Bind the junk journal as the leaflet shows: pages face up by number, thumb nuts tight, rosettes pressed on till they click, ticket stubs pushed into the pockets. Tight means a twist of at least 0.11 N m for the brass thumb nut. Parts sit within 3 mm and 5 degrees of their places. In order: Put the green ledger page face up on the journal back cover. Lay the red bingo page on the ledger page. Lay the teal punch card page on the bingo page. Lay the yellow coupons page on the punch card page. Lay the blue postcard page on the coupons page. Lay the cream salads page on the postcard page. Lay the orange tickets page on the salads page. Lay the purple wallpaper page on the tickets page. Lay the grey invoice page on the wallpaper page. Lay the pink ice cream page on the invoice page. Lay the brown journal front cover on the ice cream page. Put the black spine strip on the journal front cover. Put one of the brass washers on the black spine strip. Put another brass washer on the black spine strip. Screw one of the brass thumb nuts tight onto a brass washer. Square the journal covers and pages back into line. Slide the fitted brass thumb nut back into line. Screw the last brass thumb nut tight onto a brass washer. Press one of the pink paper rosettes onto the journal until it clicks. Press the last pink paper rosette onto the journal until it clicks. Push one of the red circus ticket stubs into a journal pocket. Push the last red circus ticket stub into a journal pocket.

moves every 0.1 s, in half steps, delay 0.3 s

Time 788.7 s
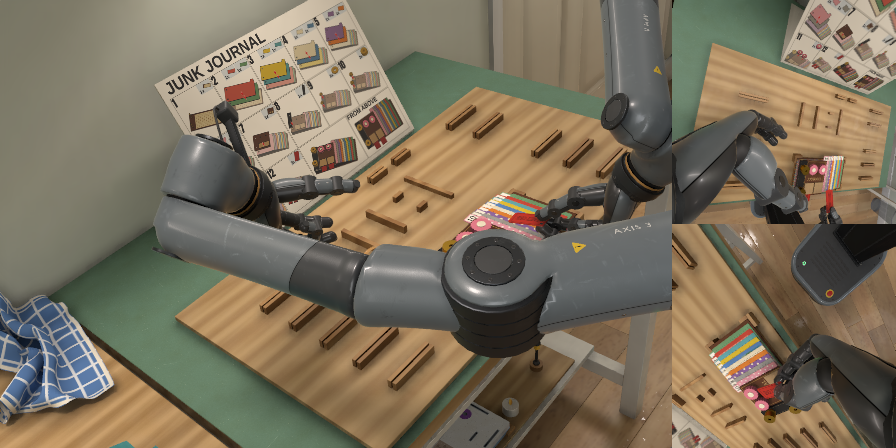C537 R553673459415529544525596485000t517539623i524553625m506553624r486543556e590596514 L480649450590532531541414469083t517503623i528404625m506403625r487460567e520622377

R510518486503502505500
R508518490503500505500
R504516495503500505500
R502514499
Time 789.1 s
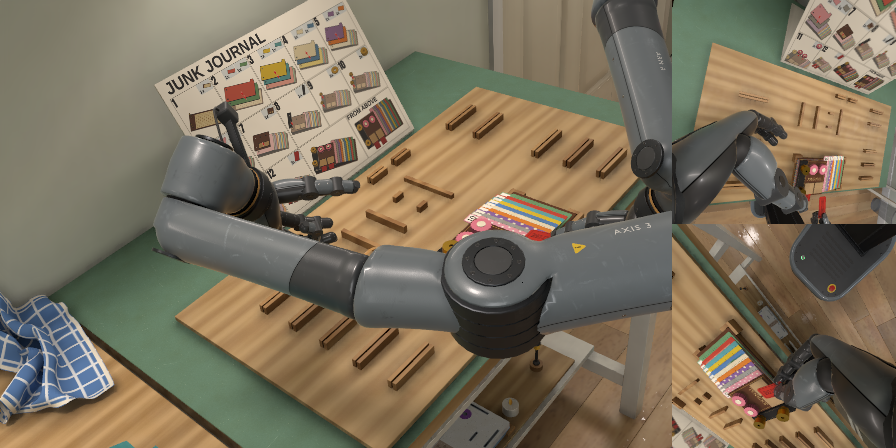C537 R556677454416522549519597489000t517539623i524553625m506553624r486543556e584599505 L480649450590532531541414469083t517503623i528404625m506403625r487460567e520622377

R500512500501500502500
R500510500503500501500
R502506499503500501500
R502504499
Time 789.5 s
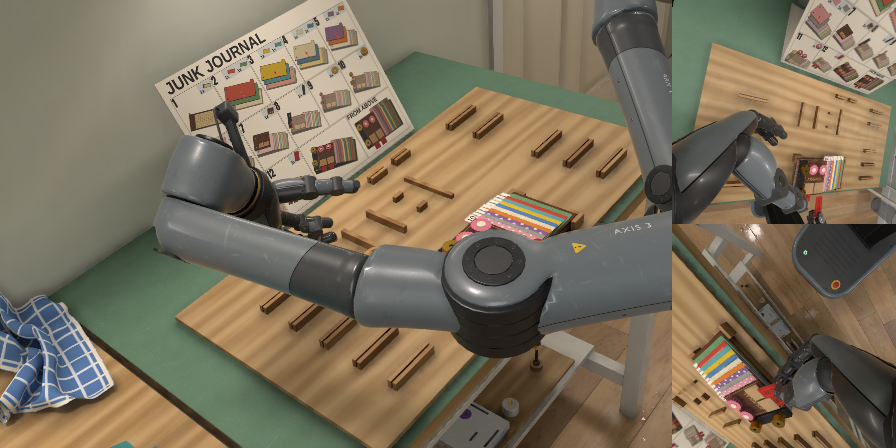C537 R556680453415519549517598491000t517539623i524553625m506553624r486543556e583602502 L480649450590532531541414469083t517503623i528404625m506403625r487460567e520622377

hold
R501500502
hold
hold
